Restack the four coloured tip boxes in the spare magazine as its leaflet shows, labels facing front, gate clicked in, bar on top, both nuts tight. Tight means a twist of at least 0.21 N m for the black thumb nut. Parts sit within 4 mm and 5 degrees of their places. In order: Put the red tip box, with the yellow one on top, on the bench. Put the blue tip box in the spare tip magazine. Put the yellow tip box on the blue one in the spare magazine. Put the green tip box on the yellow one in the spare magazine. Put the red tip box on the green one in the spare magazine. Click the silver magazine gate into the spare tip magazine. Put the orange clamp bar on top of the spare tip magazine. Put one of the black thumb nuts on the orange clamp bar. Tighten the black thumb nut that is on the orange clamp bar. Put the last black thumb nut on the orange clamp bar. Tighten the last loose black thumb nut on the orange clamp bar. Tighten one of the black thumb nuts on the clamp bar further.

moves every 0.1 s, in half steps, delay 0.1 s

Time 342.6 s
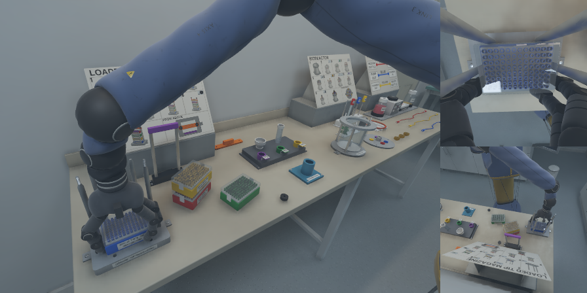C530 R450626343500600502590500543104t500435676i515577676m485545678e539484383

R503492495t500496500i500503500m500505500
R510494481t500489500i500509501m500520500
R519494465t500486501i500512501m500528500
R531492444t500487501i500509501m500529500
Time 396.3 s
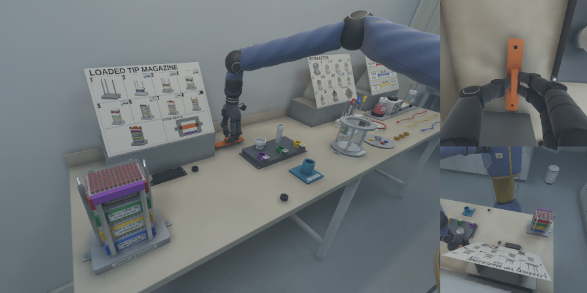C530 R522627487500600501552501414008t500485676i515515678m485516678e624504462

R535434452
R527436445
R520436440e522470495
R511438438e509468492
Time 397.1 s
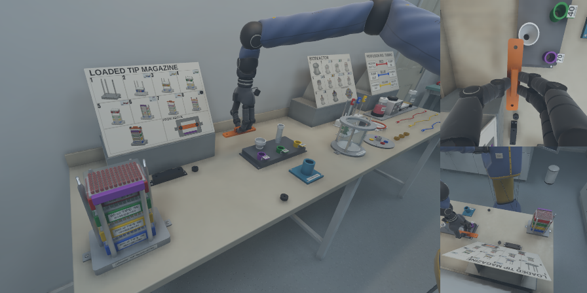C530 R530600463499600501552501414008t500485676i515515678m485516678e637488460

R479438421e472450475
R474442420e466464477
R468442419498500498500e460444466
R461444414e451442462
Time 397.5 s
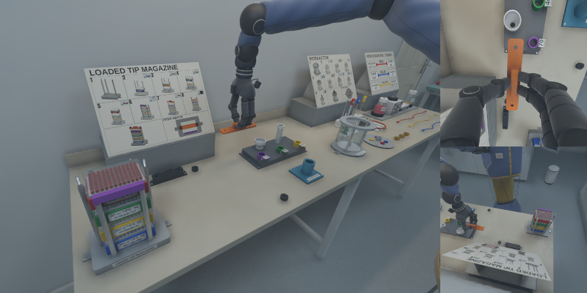C530 R525589448500600501552501414008t500485676i515515678m485515678e631476454

R455444414e447454464
R450448412
R448450409e441468462
R443452408e435448444
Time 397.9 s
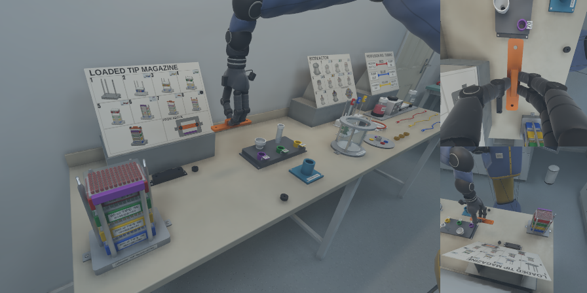C530 R517579432500600501552500414008t500485676i515515678m485515678e623469448

R439452407e432448439
R435454410e431464447
R434460410e428480452
R432466412e426486451
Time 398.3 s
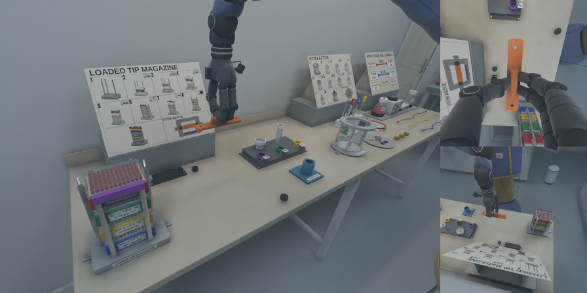C530 R504570414501600501552500414008t500485676i515515678m485515678e609459436

R432468410e425488447
R430470411500500500500
R430472411
R427480409t500518492i500483493e425484428
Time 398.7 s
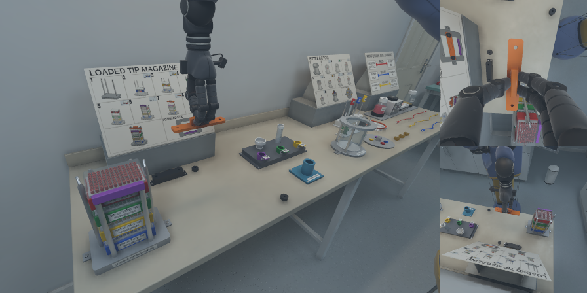C530 R490563396501600501552500414008t500485676i515515678m485515678e594455424

R425482410e430472413
R425484410e429484415
R428488411e427504428
R428494411e426514430
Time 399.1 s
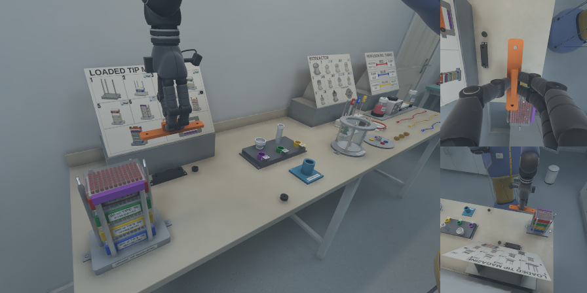C530 R474560378502600501552500414008t500485676i515515678m485515678e578450407

R430500413e428518430
R435506416e432522433
R442510420e437524438
R453518426e443528447
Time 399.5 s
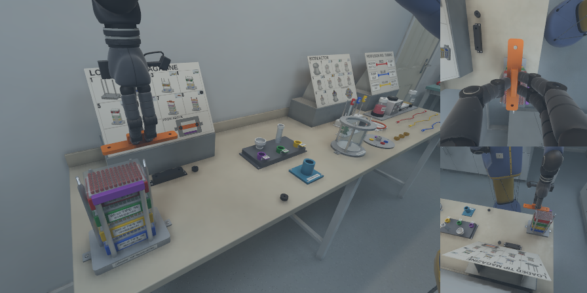C530 R459560360502600501552500414008t500485676i515515678m485515678e564453392

R464524436e454528457
R477526452
R487522468
R497514484
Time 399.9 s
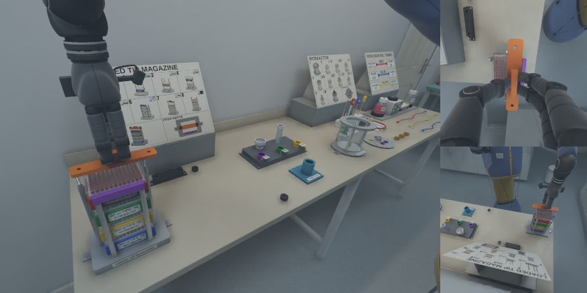C530 R451566347501600501552500414008t500485676i515515678m485515678e554458382

hold
hold
hold
hold
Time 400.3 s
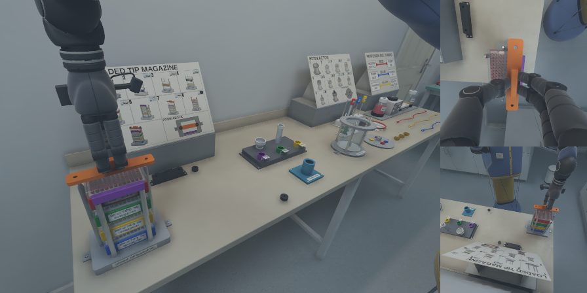C530 R451567346501600500552500414008t500485676i515515678m485515678e554458382

R498498500
R495498503
R495500505
R495500507
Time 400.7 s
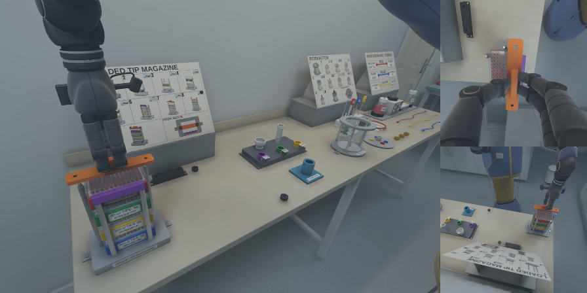C530 R450568346501600500552500414008t500485676i515515678m485515678e553459382

R495500507
R495498505502502498500
R495500505
R495500503
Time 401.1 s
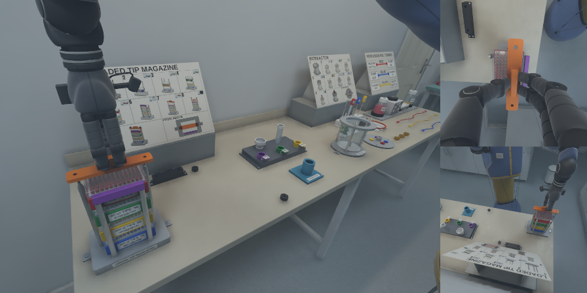C530 R449568348501600501551500414008t500485676i515515678m485515678e553459381

R495500505
R495498505
R495500505
R497502505
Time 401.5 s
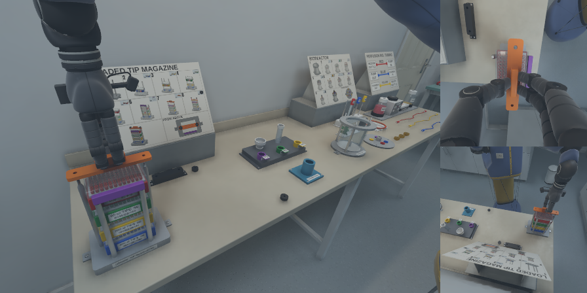C530 R447568350502600501551500414008t500485676i515515678m485515678e552460381

R498504502
R500506500
R500508498
R502510498
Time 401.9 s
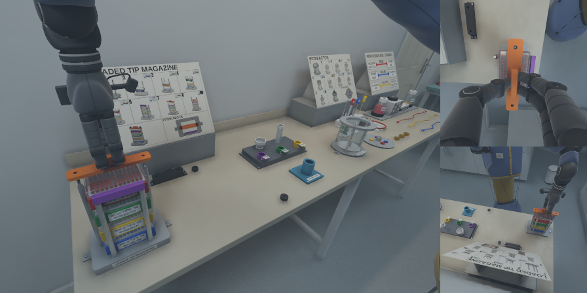C530 R447570351502600501551500414008t500485676i515515678m485515678e551461381

R502510498
R502508498
R502506498
R501508496
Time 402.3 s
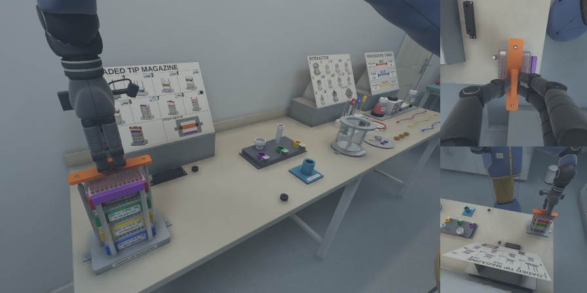C530 R447572351502600501551500414008t500485676i515515678m485515678e551463382

R501508496
R502506498
R502502498
hold
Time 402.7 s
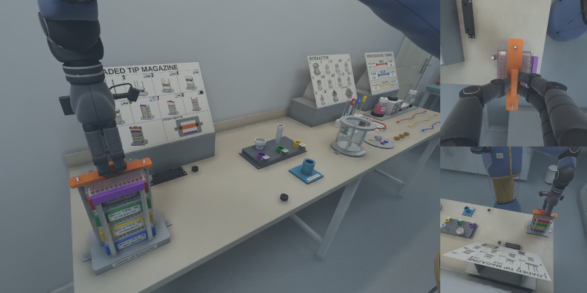C530 R447574351502600501551500414008t500485676i515515678m485515678e550463382

hold
Rt500509496i500491496m500492497
R500496498t500501500i500499500m500499500
Rt500499500i500502500m500502500
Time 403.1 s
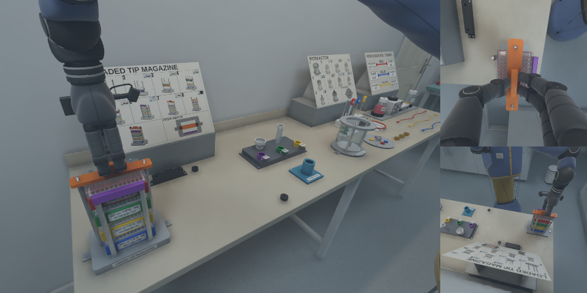C530 R447574351502600501551500414010t500484676i515515678m485516678e550464383

R501494496t500498500i500503500m500503500
R501494496t500497500i500504500m500504500
R501490496t500492500i500508500m500507500
R502478498t500489500i500510500m500510500
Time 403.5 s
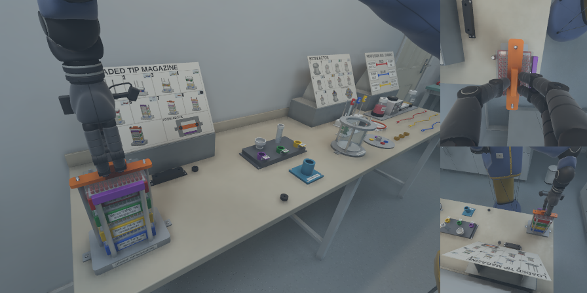C530 R447573351502600501551500414019t500479677i515521678m485521678e551463382

R502466498
R504464501
R510470506500502500500t500498500
R517478515500508500500
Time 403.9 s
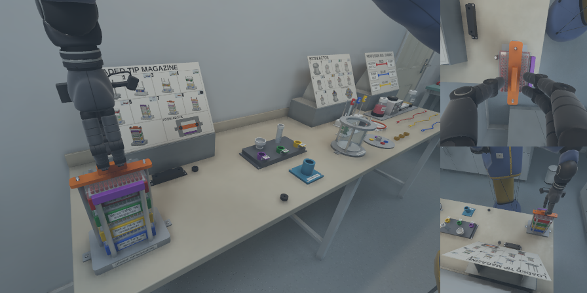C530 R447568352502600501551500414035t500471677i515528678m485528678e552461381

R525482523500514500500
R537484537500522500500e527492539
R548484551500530500500i500501500e536492552
R557486565500534500500e545492564
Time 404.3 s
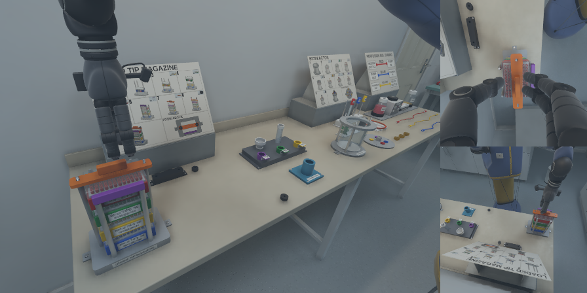C530 R453564358501600501540500408036t500470677i515528678m485529678e557458387

R561492573500536500500e553482558
R560500577500536498500e553486556
R557506574500534498500e548500559
R551514573500532500500
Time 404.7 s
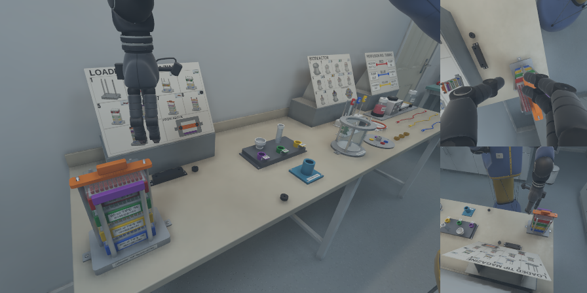C530 R465564374501600500515500401036t500470677i515529678m485529678e569454400

R545522574500532500500
R540532571500532500500
R535538568502532500500t500499500m500501500
R531548567502532500500e521536549
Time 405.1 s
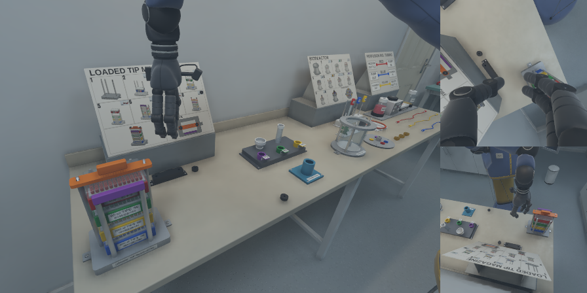C530 R474570389501600500492500400036t500470677i515529678m485529678e578458415

R527556568500534500500e518540547
R523564569500536500500
R521574569500538500500
R517584568502538500500
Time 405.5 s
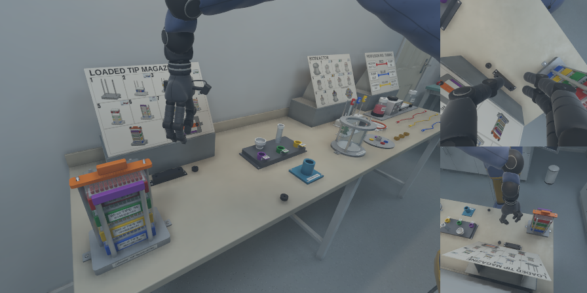C530 R480582404501600499467500405038t500469677i515529678m485529678e583466425

R514590565502538500500
R513592559500540502500e503568542
R512588555500540502500
R511586551502540502500
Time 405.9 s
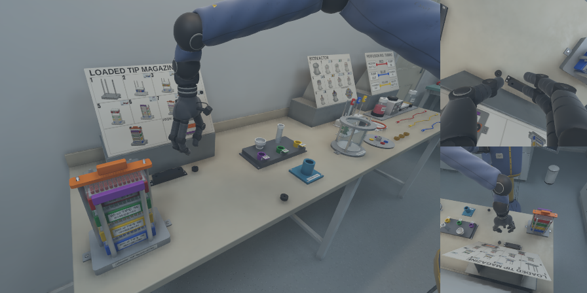C530 R482602418501600499442500419038t500469677i515529678m485529678e585479435

R510582545502540502500
R512574538500538502500e504560528
R513564534500538502500
R511546524500534502500
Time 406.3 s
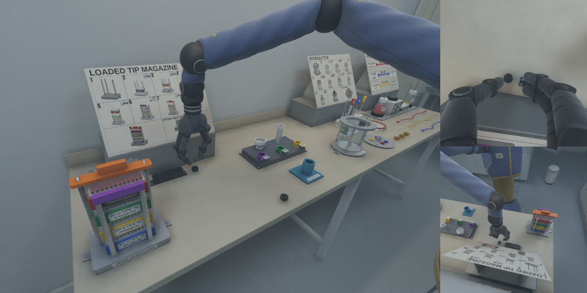C530 R485619428501600499421500438038t500469677i515529678m485529678e586492442

R509536514502526502500
R506526509502516502500
R505522505
R503510503500502500500
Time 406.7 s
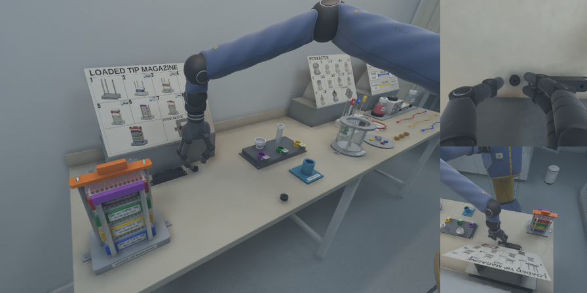C530 R486627431500600500412500452038t500469677i515529678m485529678e587499445

R502502500
hold
hold
Rt500501500i500499500
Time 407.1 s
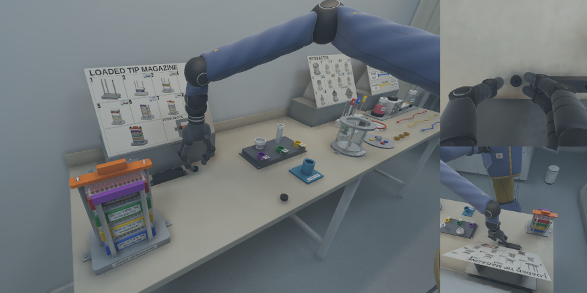C530 R486628432500600500412500452038t500469677i515529678m485529678e587500445

R498498498t500504499i500497499m500497499
R496502499t500503500i500497500m500497500
R494506499t500503500i500498500m500498500
R496506501500500502500t500501500m500499500
R498506500m500499500
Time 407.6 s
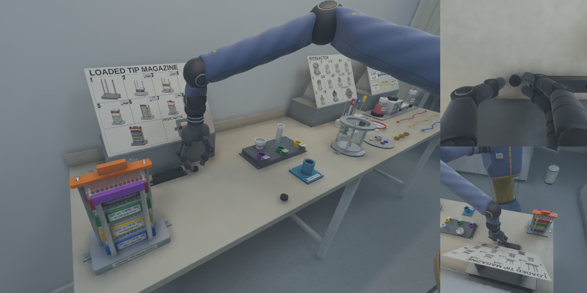C530 R485629432500600500412500452031t500473676i515526678m485527678e586501445

R500506500
R500508498
R500508498
R500506498
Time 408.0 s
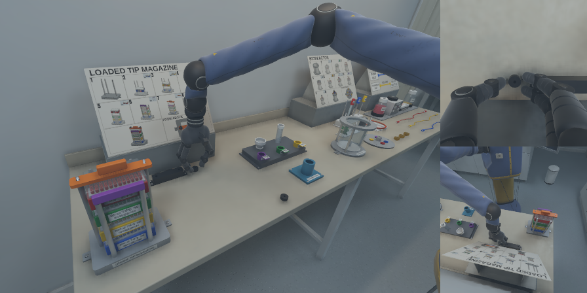C530 R485631432500600500412499452031t500473676i515526678m485526678e586502445

R500506498e491504496
R502506498
R502506498
R502508498
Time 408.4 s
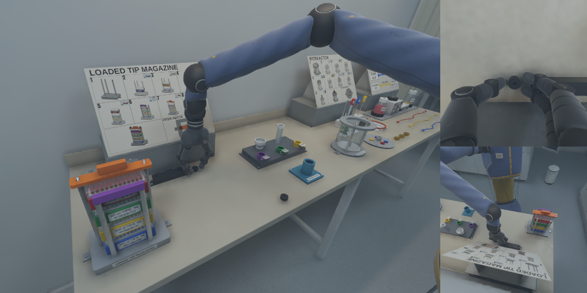C530 R485633432500600500412499452031t500473676i515526678m485526678e586503445

R500508498
R502498498
R500496498t500499501m500501501
hold
hold
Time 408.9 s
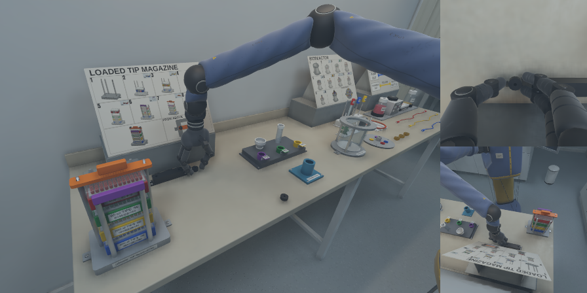C530 R485634432500600500412499452031t500473676i515526678m485525678e586503445

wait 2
Rt500501500i500499500m500499500
Rt500510500i500491500m500495500
Rt500506500i500489500m500494500
Rt500506500i500495500m500494500
Rt500501500m500494500
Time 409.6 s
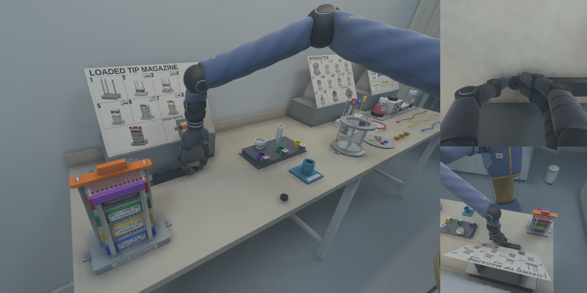C530 R485634432500600500412500452019t500478677i515519678m485521678e585503445

Rt500504499i500497499m500498499
Rt500509497i500493498m500495498
Rt500513495i500490497m500492497
Rt500511496i500492497m500493497
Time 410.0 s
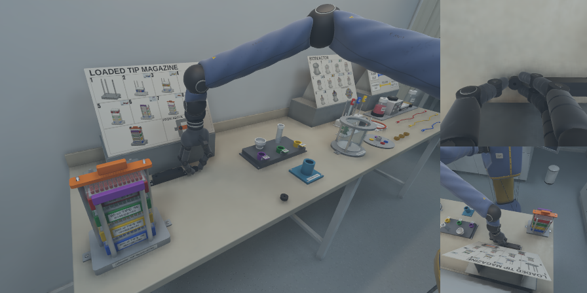C530 R485634432500600500412500452017t500479677i515519678m485520678e585503445

Rt500508497i500494498m500494498
hold
hold
R501484494
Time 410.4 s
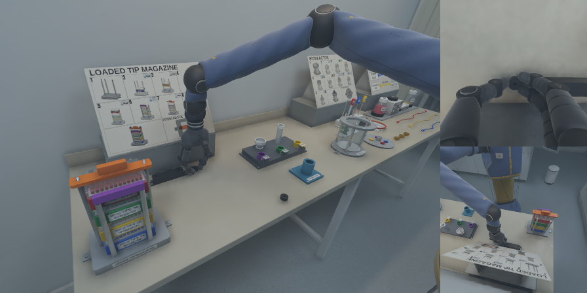C530 R485634432500600500412499452016t500480676i515518678m485519678e586503445

R498472492502498500500
R498466490502492500500
R497470488500484500500
R495468485500476500500
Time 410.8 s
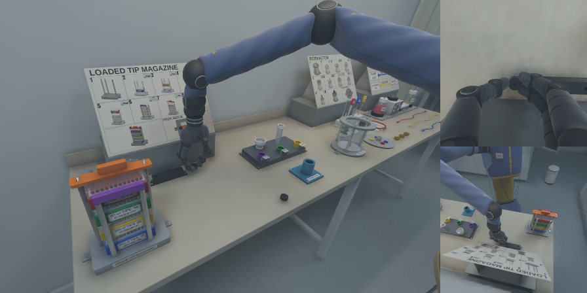C530 R485629431499600500415500447016t500480676i515518678m485520678e586500444

R489460480500470500500
R484450475500466500500i500493498e483466477
R481444469500464498500
R478436464502462498500t500509496i500492497m500493497
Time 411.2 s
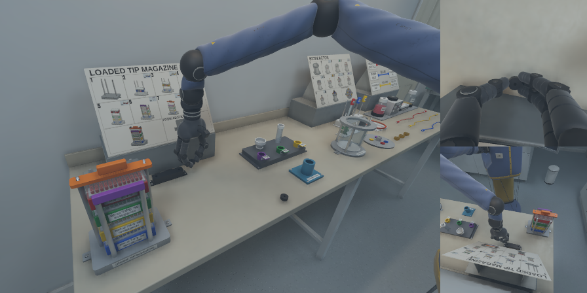C530 R482621427499600500427499431016t500480676i515518678m485520678e585495442

R474430463500462500500t500511496i500491497m500492497
R468422458500462500500
R466416454500462500500e471448453
R460412445500460500500
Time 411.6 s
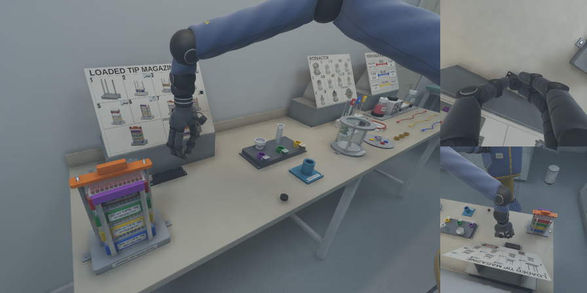C530 R475604418500600500452500412016t500481676i515518678m485519678e579482433

R455412444500460500500
R452414439500460500500
R450416437502460500500e458452429
R451418433502460500500e455454424
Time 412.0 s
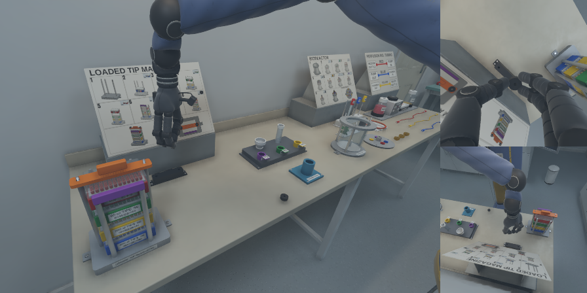C530 R466589408499600500476499403016t500481676i515518678m485519678e575474424

R448420429500462500500e455460422
R447426425500462500500e454466418
R449434423500460500500
R450444421500462500500
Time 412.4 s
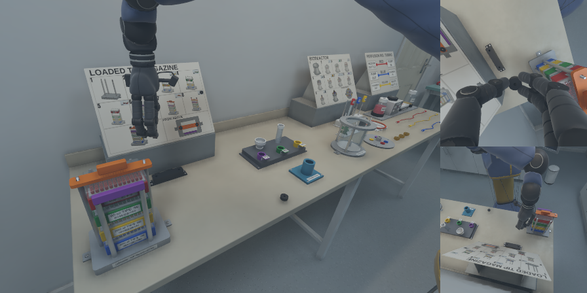C530 R454572392500600500508500400016t500481676i515518678m485519678e564462403

R452450420500464500500
R454460420500464500500
R456466421500464500500
R460474421500464502500e463492422
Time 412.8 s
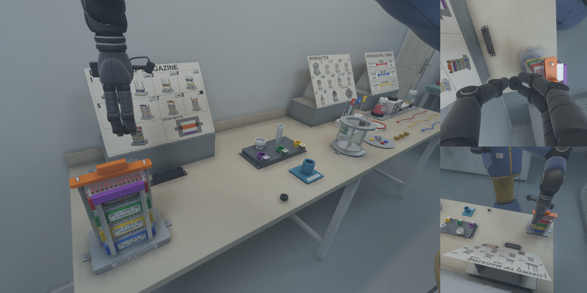C530 R444563376500600499534499406016t500481676i515518678m485519678e556458387

R462482420500464502500
R467490423500466502500
R469496423500466500500
R472504426500466500500
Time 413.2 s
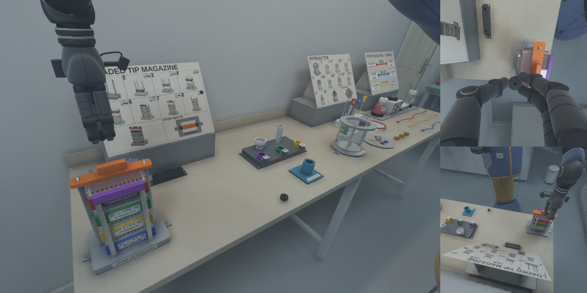C530 R437561361500600500556500417016t500481676i515518678m485519678e550457372

R474510428500466502500
R480512435500466502500
R483514442500466500500e475526469
R488514452500470500500e476526474
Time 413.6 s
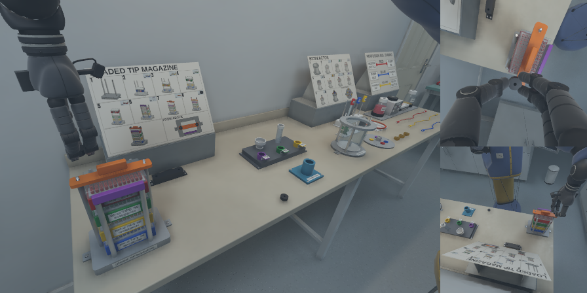C530 R432564347500600500575500434016t500481676i515518678m485519678e545459362

R490514465500476502500e482520481
R496514472500484502500
R499514478
R499508486
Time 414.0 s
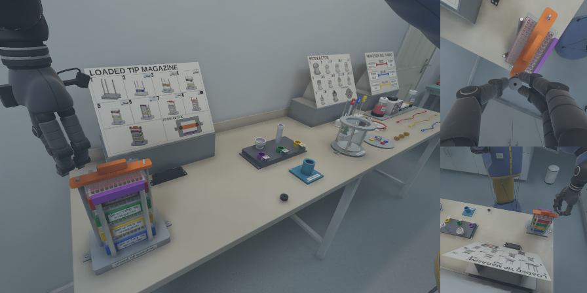C530 R430567341500600500583500444016t500481676i515518678m485519678e544461360

R501502494
hold
hold
hold
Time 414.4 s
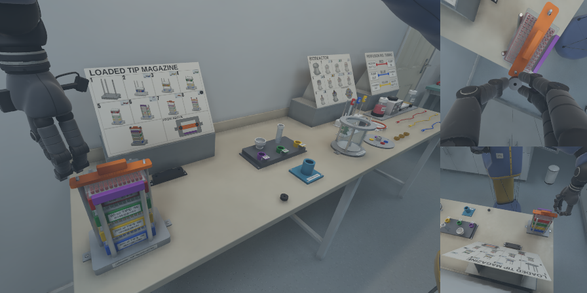C530 R430568340499600500583500444016t500481676i515518678m485519678e543462360

Ri500490496
hold
hold
R502498500
hold
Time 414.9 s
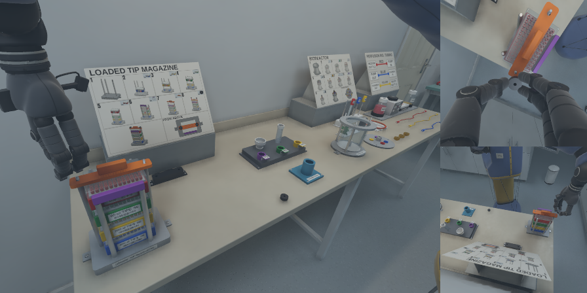C530 R430568341499600500583500444016t500480676i515518678m485519678e543462360

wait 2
R504500499
R506502501
R507504503
R507506505
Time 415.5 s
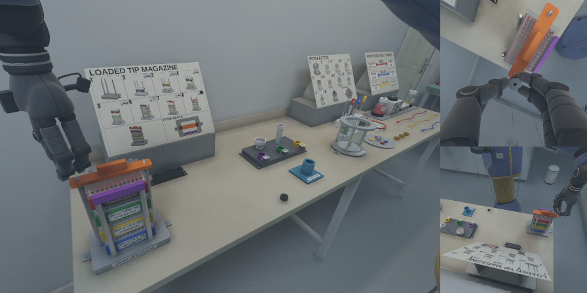C530 R431569341499600500583500444016t500480676i515518678m485519678e543462361

R507506505
R507506505500498500500
R507506503
R507508503
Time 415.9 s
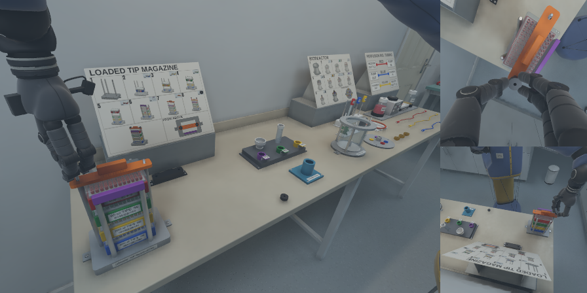C530 R432571343499600500583500444016t500480676i515518678m485519678e544462363

R504508501
R502508502
R502508500
R502510498
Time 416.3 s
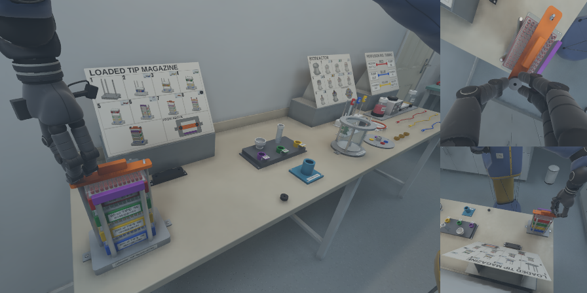C530 R432573343499600500583500444016t500480676i515518678m485519678e544463364

R502508498
hold
hold
R503502497500524500500t500512496m500491497
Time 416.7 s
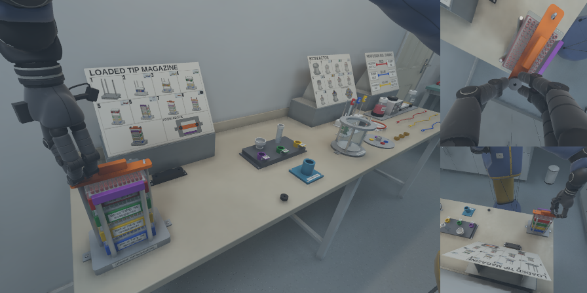C530 R432574343499600500583500444016t500480676i515518677m485519678e543463365

R503502497500548500500t500513495i500490496m500490496
R505502497500558500500
R505502497500558498500
R505502497500558498500t500514495
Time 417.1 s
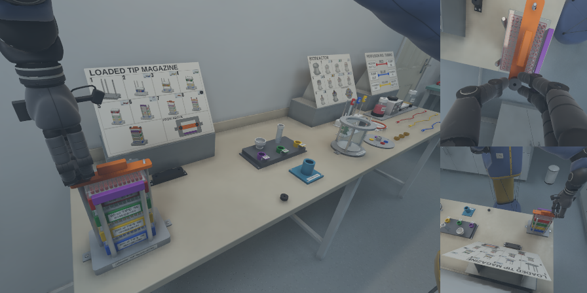C530 R432574343499600500557500418015t500480677i515517677m485519677e542467368

R505502497500558500500t500515494i500490497
R507502494500560500500m500490497
R507502494500558498500t500511496i500492498m500492498e489522504
R505502495500544498500t500504499i500498499m500497499e489516498
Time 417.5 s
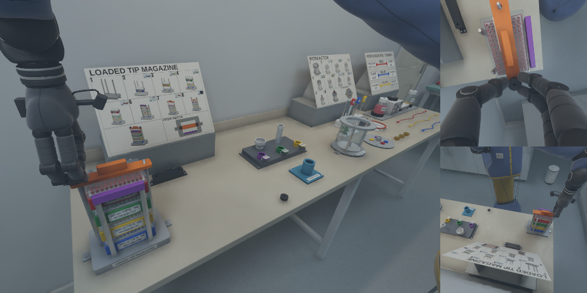C530 R433574343499600500519500402015t500480676i515517677m485519677e541471371

R505502495500532500500t500499500i500501500m500501500e492506493
R505502495500522500500t500498500i500502500m500502500
R505498495500516500500t500501500i500501500m500501500e496500489
R503488495t500500499i500502500m500501500
